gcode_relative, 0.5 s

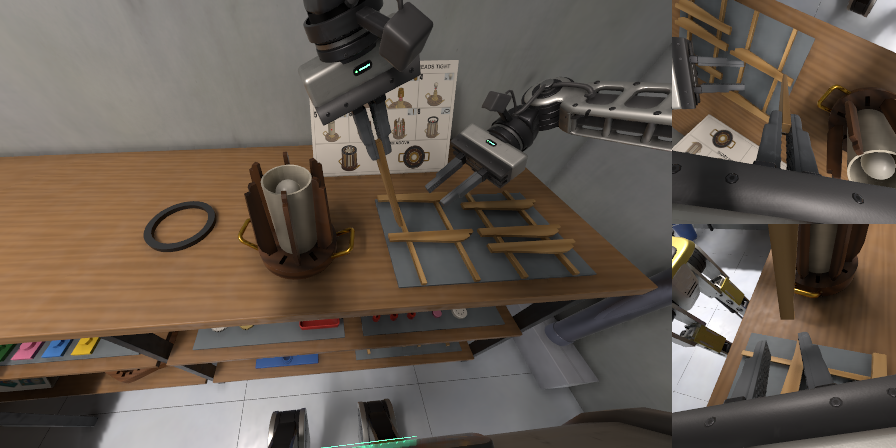R 426 -228 154, -25 74 -62, 93 36 7, 31. L 397 -89 270, 7 -37 -93, -14 92 -37, 7. Base. Head -5 48. Camera 119 -7 428, 67 -6 -74, -9 -100 0

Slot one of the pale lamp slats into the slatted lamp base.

T1 G91 G1 X-1.7 Y9.3 Z0.3 A-0.5 B-8.9 C17.9 S30.8
T2 G91 G1 X1.0 Y6.0 Z14.3 A17.9 B3.3 C-5.4 S0.3
